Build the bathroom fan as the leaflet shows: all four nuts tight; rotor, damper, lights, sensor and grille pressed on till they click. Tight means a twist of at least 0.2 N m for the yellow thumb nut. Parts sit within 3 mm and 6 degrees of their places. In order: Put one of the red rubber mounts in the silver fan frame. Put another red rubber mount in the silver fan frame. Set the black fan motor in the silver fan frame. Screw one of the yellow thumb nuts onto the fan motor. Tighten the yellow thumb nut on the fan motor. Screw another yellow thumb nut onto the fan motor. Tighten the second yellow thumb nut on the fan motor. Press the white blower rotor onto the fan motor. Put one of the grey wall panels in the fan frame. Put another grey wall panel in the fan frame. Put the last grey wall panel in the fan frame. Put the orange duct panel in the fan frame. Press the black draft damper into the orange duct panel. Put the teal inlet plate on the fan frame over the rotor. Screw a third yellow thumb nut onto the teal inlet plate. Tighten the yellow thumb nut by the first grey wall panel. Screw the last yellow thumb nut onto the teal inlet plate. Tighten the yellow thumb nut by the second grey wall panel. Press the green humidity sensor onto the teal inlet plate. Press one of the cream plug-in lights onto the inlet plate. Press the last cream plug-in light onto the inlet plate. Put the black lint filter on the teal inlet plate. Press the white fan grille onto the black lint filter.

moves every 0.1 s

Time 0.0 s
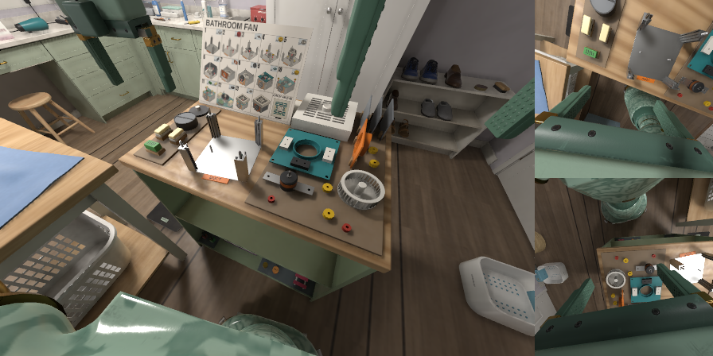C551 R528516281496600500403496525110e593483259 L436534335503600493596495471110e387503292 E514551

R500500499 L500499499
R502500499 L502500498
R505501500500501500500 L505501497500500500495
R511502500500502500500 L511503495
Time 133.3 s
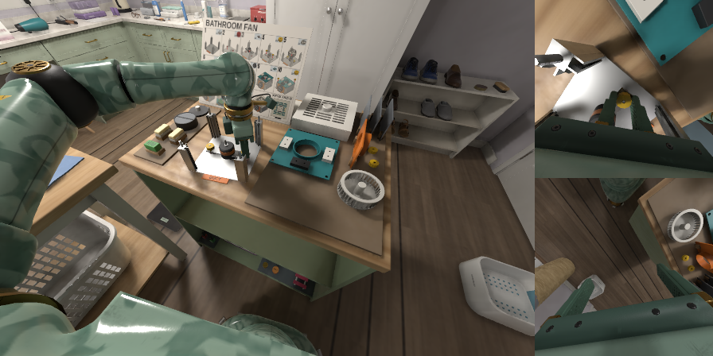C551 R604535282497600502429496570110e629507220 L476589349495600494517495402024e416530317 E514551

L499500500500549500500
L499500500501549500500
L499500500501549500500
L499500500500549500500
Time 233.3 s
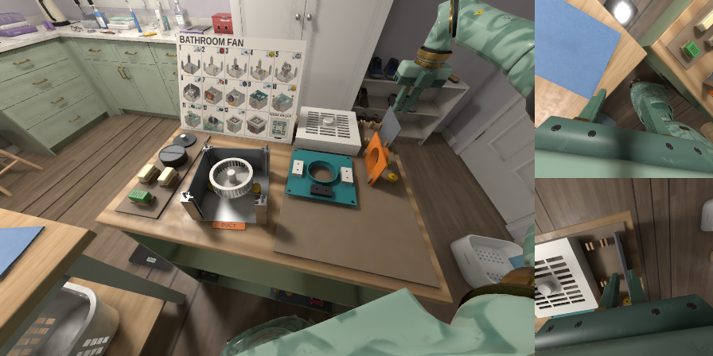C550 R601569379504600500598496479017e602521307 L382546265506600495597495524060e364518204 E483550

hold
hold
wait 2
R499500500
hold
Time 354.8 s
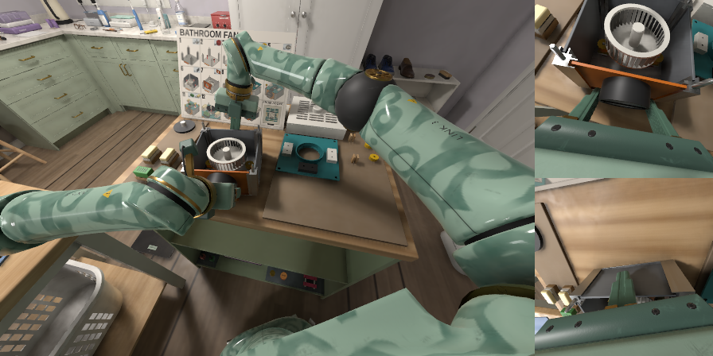C550 R471582365483598495598517494000e538532320 L468589311508581558599500487077e396552270 E483550

L500500506
L500502506
L500503506
L500504506
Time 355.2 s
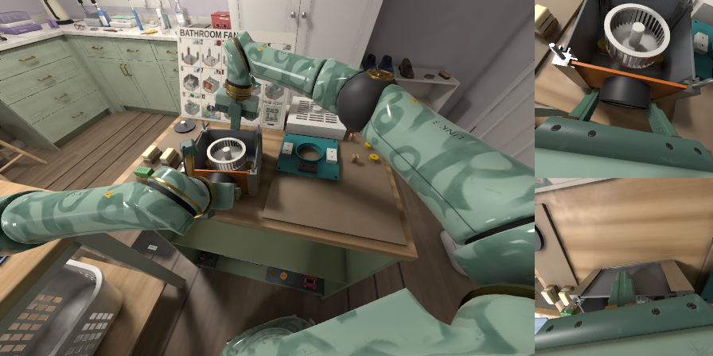C550 R471582365483598496598517494000e539532320 L468589311508581558599500487077e396553270 E483550

L500505506
L500506507
L500507507
L500508507
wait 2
L501510507
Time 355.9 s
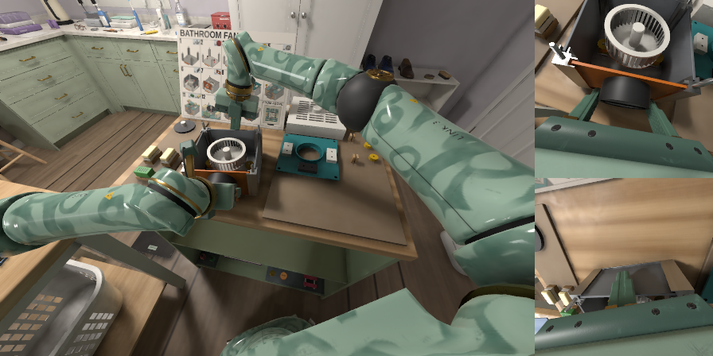C550 R471582365483599497598517494000e539532321 L468589312508580559599500487077e396553270 E483550

L501511507
L501512507
R498501495 L501513506
hold
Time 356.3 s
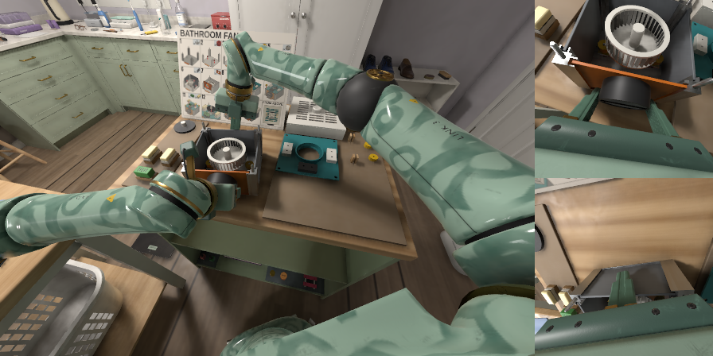C550 R471582365483599497598517494000e539532321 L468589312507580560599501488077e396554270 E483550

hold
R499501496 L501510505
R499501497 L501508503
R499501498 L501506502
R499500499 L500504501
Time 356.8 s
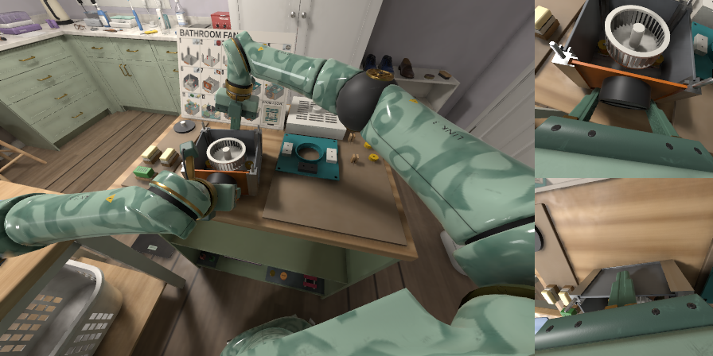C550 R471582365483598496598517494000e538532320 L468589311507580560599500488077e396554270 E483550

L500502500
R499500500 L500500500
R500500500 L500499499
R501500501
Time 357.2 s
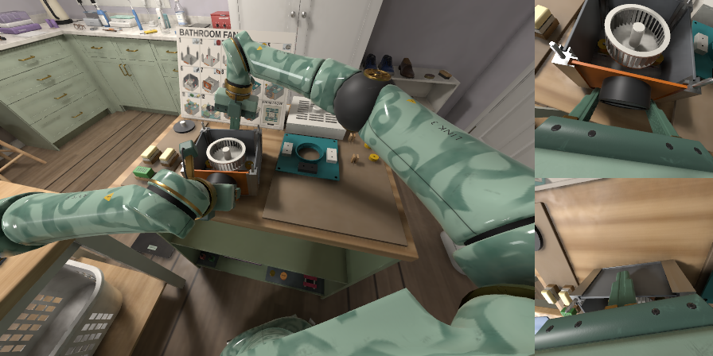C550 R471582365483598495598517494000e537532320 L468589311507580559599500488077e396553269 E483550

L501498499
hold
hold
hold
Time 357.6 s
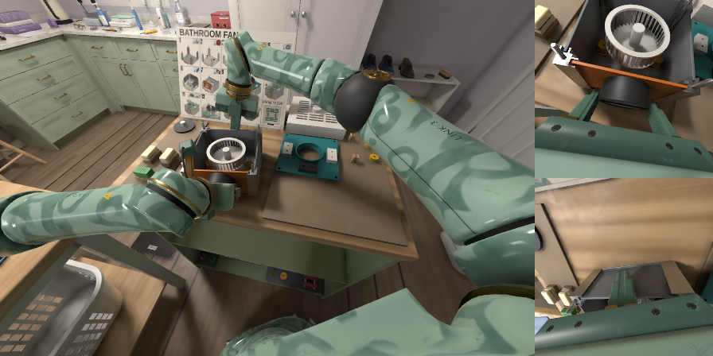C550 R471582365483598495598517494000e537532320 L468589311507581559599500488077e396553269 E483550

L500500499500501500509
hold
hold
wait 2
L500499499499501500500
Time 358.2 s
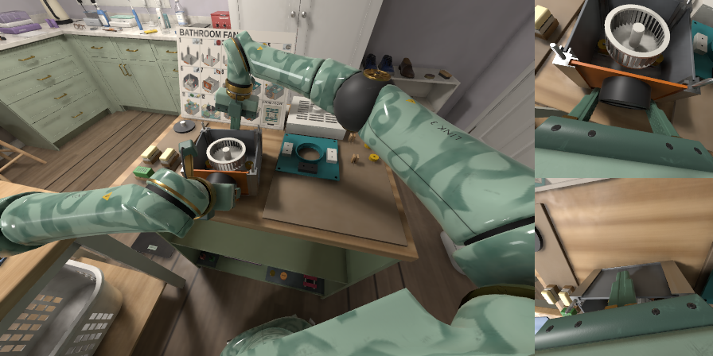C550 R471582365483598495598517494000e537532320 L468589311508580559599500487077e395553269 E483550

L500500498
L500500498500501500509
L501500497
L501499497
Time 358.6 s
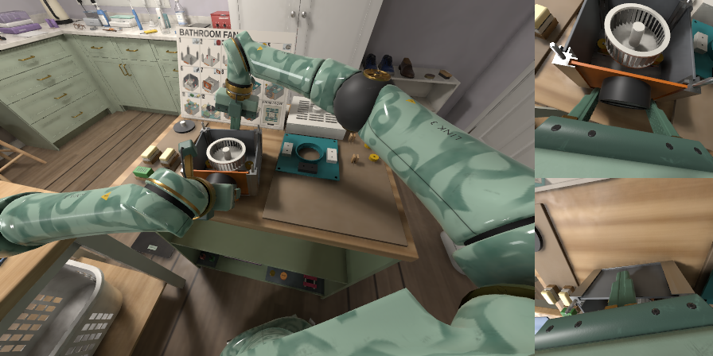C550 R471582365483598494598517494000e537532320 L468589311508581558599500487078e395553269 E483550

L500499496
L500499497
L500500498
hold
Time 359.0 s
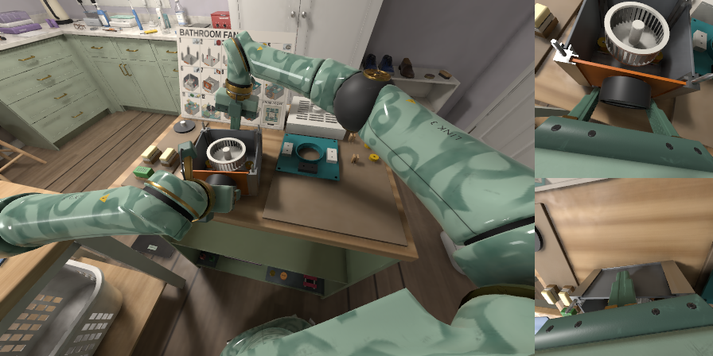C550 R471582365483598495598517494000e537532320 L468589310508581558599500486078e395553269 E483550

hold
L500499499500499500500
hold
hold
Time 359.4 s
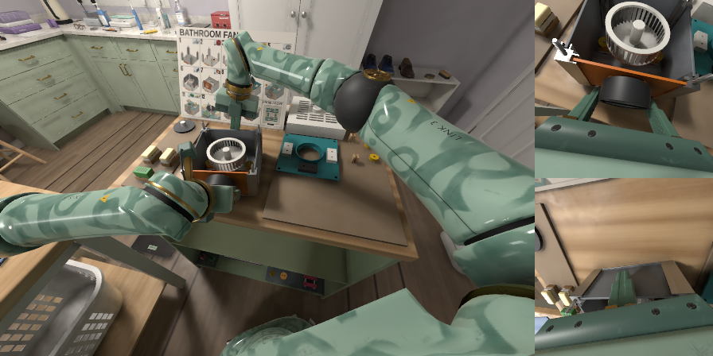C550 R471582365483598495598517494000e537532320 L468589310508581558599500487078e395553269 E483550

L501500501500500500506
L500500502
L500500503
L500499503
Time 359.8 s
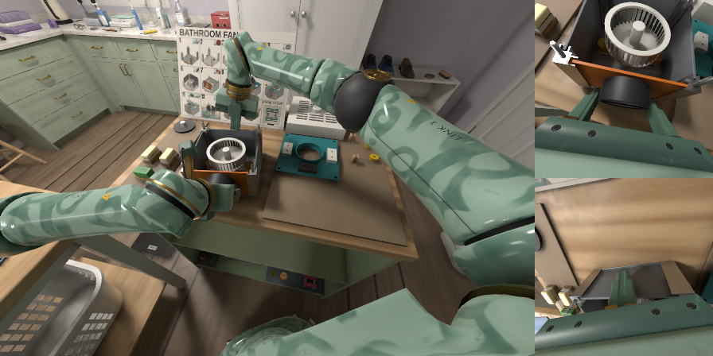C550 R471582365483598495598517494000e537532320 L468589311508581558599500487077e395553269 E483550

L501499502500500497500
L501499501500500494500
L501499500500500490500
L501500500499500486500
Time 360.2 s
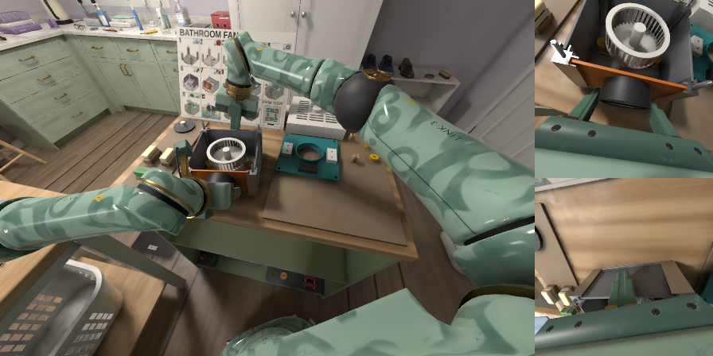C550 R471582365483598495598517494000e537532320 L469589311513580558599494487078e393555267 E483550

L502499500499500484500
L502498500500500484500
L501497500500500484500
L501499499499500484500
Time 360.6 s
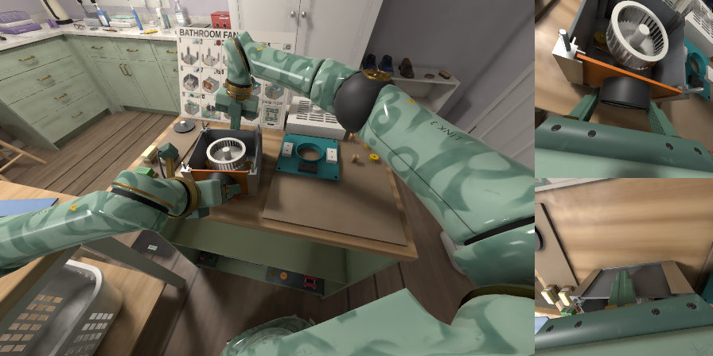C550 R471582365483598495598517494000e537532320 L470589311532576557594470487077e388559260 E483550

L501499499499500484500
L501499499500500485500
L501498499500500487500
L501498499500500490500
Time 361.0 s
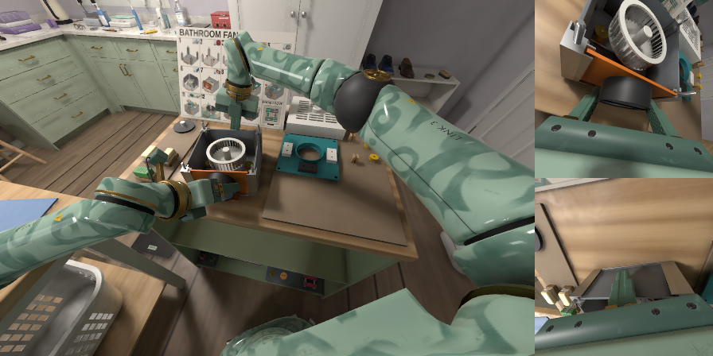C550 R471582365483598495598517494000e537532320 L471589311544570557588455487077e384564253 E483550

L501498499500501493500
hold
hold
L500499499500500498514
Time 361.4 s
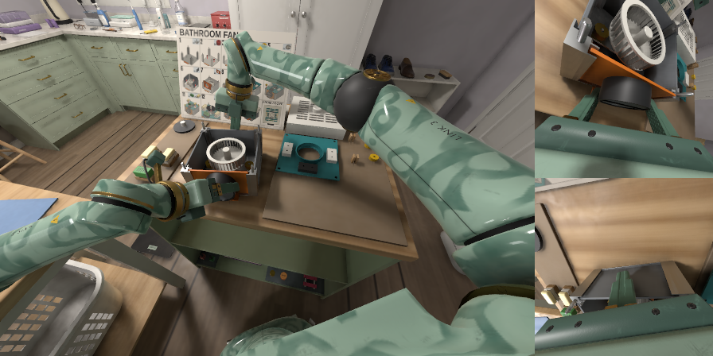C550 R471582365483598495598517494000e537532320 L471588311547568556586451487077e383564251 E483550

L500499499500500498512
hold
hold
hold
hold
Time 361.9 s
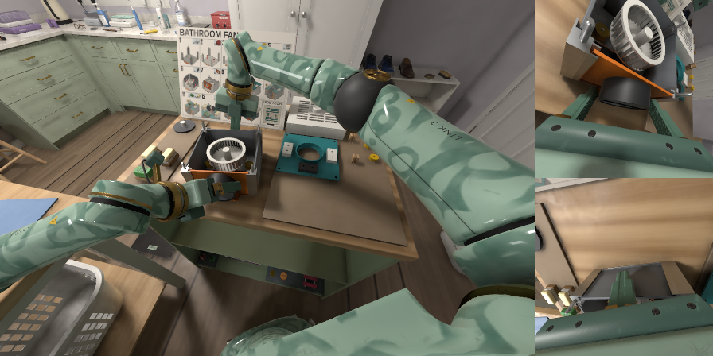C550 R471582365483598495598517494000e537532320 L471588311548567556586450487089e383565250 E483550

L500499500500500503500
L500499500500500507500
L500500500500500511500
L499500499501500513500
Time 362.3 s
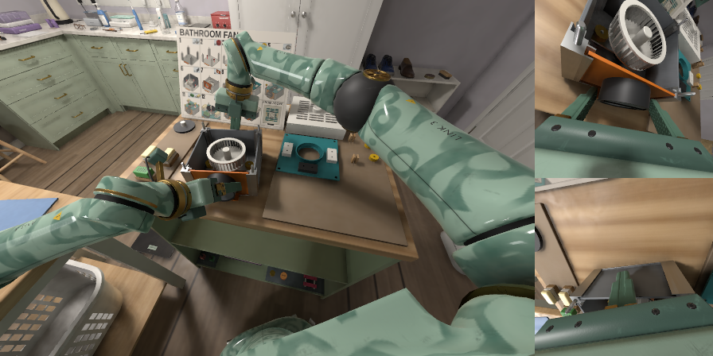C550 R471582365483598495598517494000e537532320 L470588311542571556590458487089e384563254 E483550

L498499499501500514500
L499499499501500515500
L499499500501500515500
L499499500501500515500
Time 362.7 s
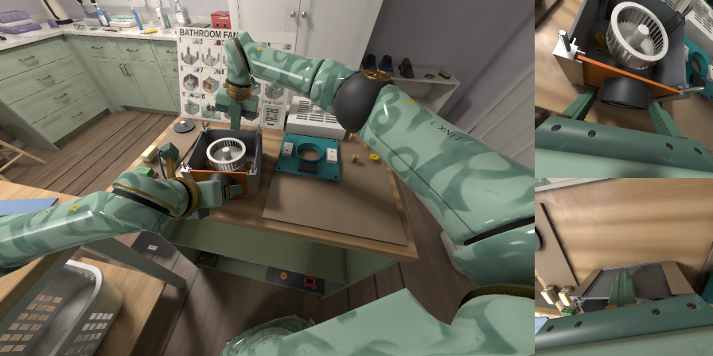C550 R471582365483598495598517494000e537532320 L469588311526577558597478486089e389559261 E483550

L499499500500500515500
L500499499500500515500
L500499499501500514500
L499499500501500514500
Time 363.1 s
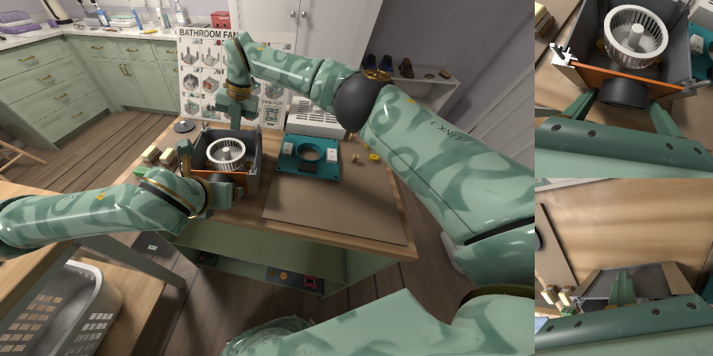C550 R471582365483598495598517494000e537532320 L468588311509581558599499486089e395554269 E483550

L499499500501499515500
L500499499501499515500
L500499499501500515500
L499499500500500515500
